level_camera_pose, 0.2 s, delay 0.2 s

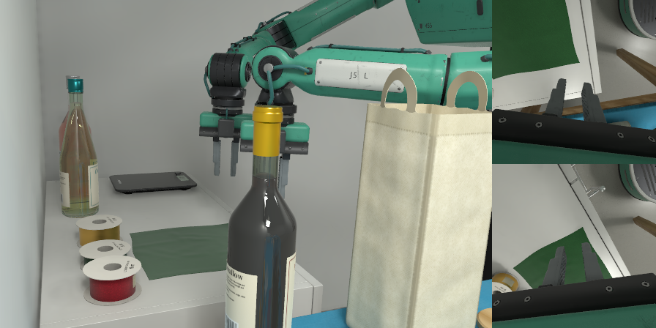R -37 220 965, -1 100 0, 100 1 -1, 23. L 50 212 760, -1 100 -1, 100 1 0, 23. Camera 341, 1 21 98, 100 -4 0
R491555491499600500600501499023 L513553440499600499600501500023

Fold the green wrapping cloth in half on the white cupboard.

R493569487498600499595502530023 L512568441498600499595502531023
